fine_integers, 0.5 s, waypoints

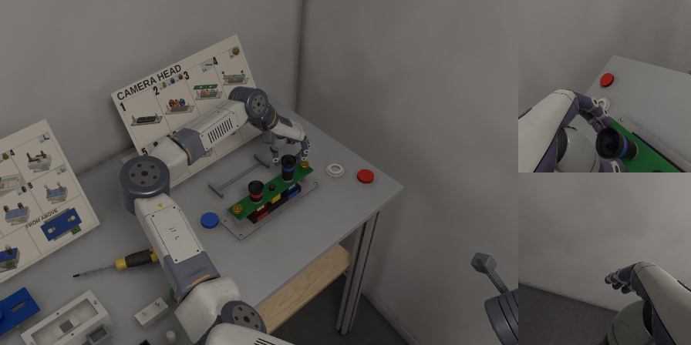R 519 42 274, 0 0 -100, 100 0 0, 96, tips 15 -12 123, 21 106 124, 4 106 125, -13 107 122, -28 104 102. L 353 712 133, -1 0 -100, -100 1 1, 42, tips 15 -17 124, 24 -74 125, 7 -74 125, -10 -43 55, -22 -42 51. Base. Camera -17 -206 1097, 21 67 -72, 95 -30 0
51881,4237,27434,-22217,-22202,9,9600,1496,-1195,12309,2111,10564,12424,395,10617,12530,-1254,10667,12163,-2810,10437,10222,35345,71228,13267,22048,-22277,-103,4202,1485,-1725,12449,2382,-7416,12513,658,-7438,12500,-991,-4333,5547,-2166,-4165,5060,0,0,0

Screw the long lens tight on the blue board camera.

51919,4206,27429,-22220,-22201,4,9600,1493,-1192,12310,2112,10562,12425,393,10616,12531,-1256,10666,12164,-2811,10436,10223,35349,71166,13319,29407,-10953,-62,4246,1486,-1819,12449,2374,-7544,12511,658,-7565,12495,-980,-3935,6398,-2084,-3946,5828,-10,-7,4
